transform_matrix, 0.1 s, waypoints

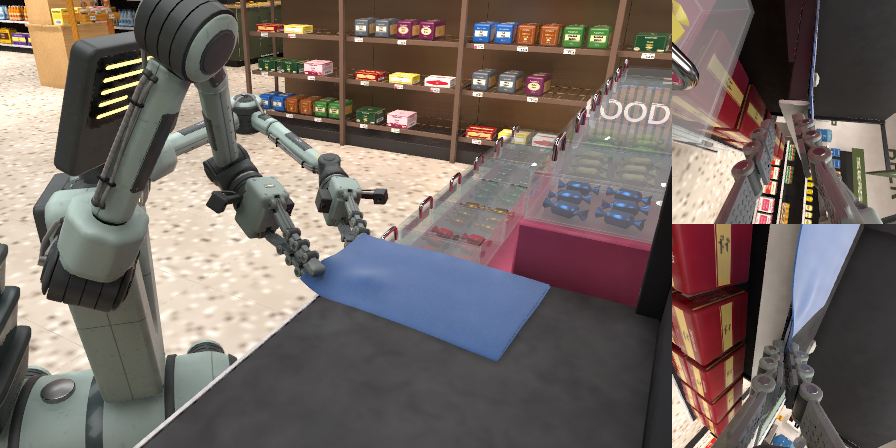R 370 -240 968, 38 -84 -39, 30 -29 91, 3. L 479 -116 928, -2 -98 -21, 21 -21 96, 22. Camera 243 -920 1350, 21 89 -41, 97 -24 -1
right matrix: 0.874 0.302 0.381 0.370 0.465 -0.291 -0.836 -0.240 -0.142 0.908 -0.395 0.968; gripper: 0.003
left matrix: 0.977 0.212 -0.021 0.479 0.024 -0.207 -0.978 -0.116 -0.212 0.955 -0.207 0.928; gripper: 0.022

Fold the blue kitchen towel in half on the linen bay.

right matrix: 0.872 0.307 0.380 0.371 0.466 -0.289 -0.836 -0.240 -0.148 0.907 -0.395 0.968; gripper: 0.000
left matrix: 0.977 0.211 -0.021 0.483 0.024 -0.208 -0.978 -0.122 -0.211 0.955 -0.208 0.953
